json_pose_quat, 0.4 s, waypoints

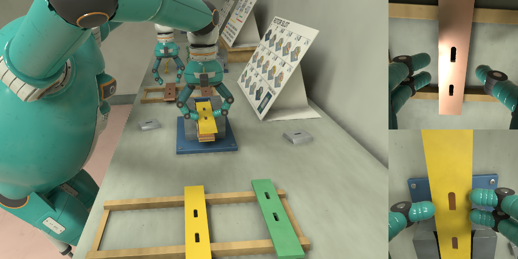R 420 -250 98, 0 -1 -100, -99 11 0, 33, tips 0 -27 130, 12 23 131, -12 24 131. L 365 242 64, 0 0 -100, 99 -11 0, 49, tips 0 33 146, 12 -32 147, -12 -32 147. Base. Camera 305 -941 401, 11 90 -43, 99 -15 -5
{"right": {"position": [0.420, -0.250, 0.098], "rotation": [0.003, 0.666, -0.746, 0.001], "gripper": 0.033, "thumb": [0.000, -0.027, 0.130], "index": [0.012, 0.023, 0.131], "middle": [-0.012, 0.024, 0.131]}, "left": {"position": [0.365, 0.242, 0.064], "rotation": [0.001, -0.745, -0.668, -0.003], "gripper": 0.049, "thumb": [0.000, 0.033, 0.146], "index": [0.012, -0.032, 0.147], "middle": [-0.012, -0.032, 0.147]}, "base": [0.000, 0.000, 0.000]}

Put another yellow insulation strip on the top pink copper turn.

{"right": {"position": [0.421, -0.245, 0.098], "rotation": [0.002, 0.666, -0.746, 0.000], "gripper": 0.018, "thumb": [0.000, -0.024, 0.129], "index": [0.012, 0.021, 0.130], "middle": [-0.012, 0.021, 0.130]}, "left": {"position": [0.365, 0.241, 0.064], "thumb": [0.000, 0.034, 0.146], "middle": [-0.012, -0.033, 0.147]}}
